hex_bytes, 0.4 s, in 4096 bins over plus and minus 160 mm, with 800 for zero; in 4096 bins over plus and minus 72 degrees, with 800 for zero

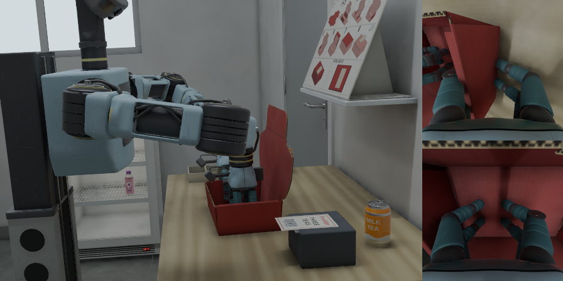R 61 415 1178, 1 100 1, -12 0 99, 27, tips 19 -21 131, 19 22 131, -19 22 131, -19 -23 131. L 41 415 1335, 7 87 -48, -10 49 87, 11, tips 19 13 128, 19 -14 128, -19 -15 129, -19 10 127. Base. Camera 433, -1 18 98, 100 5 0

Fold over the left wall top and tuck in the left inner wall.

8017F6804800800800B858007F280880080780C8008008008008008008058018068048027FFFFF800800800800800800800800800800800800800800800
